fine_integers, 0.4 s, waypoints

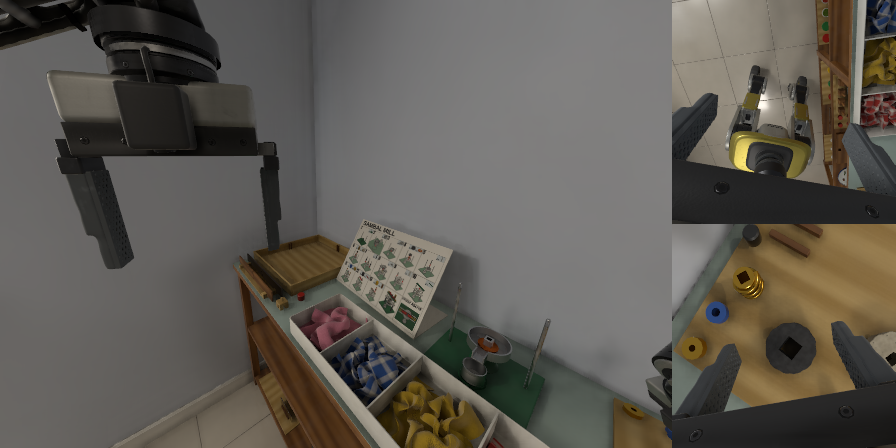R 167 -675 926, -19 -46 -87, -92 39 0, 80. L 340 32 1315, 0 0 -100, 0 -100 0, 110. Base. Camera 129 -27 1390, 91 -28 -30, -29 -96 0
16673,-67455,92575,14746,-22368,3972,8032,34005,3195,131549,-31415,5,-2,11000,0,0,0

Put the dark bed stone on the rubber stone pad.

16677,-67251,90033,17086,-20921,4582,8032,34006,3172,131552,-31415,2,-2,11000,-2,1,1
